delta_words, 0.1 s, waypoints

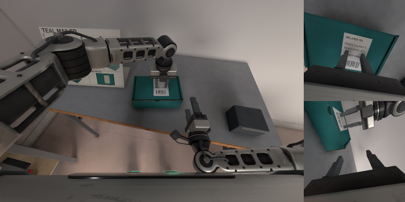R 159 394 238, 2 9 100, 0 -100 9, 71. L 48 425 383, 0 100 5, 100 0 0, 36. Base. Head 0 56. Camera 522, 0 83 56, 100 0 0

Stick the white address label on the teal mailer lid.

R right 28 up 2 near 6 tipaway 2 cw 1 open 12 L down 3 tipaway 0 close 1 B500500500
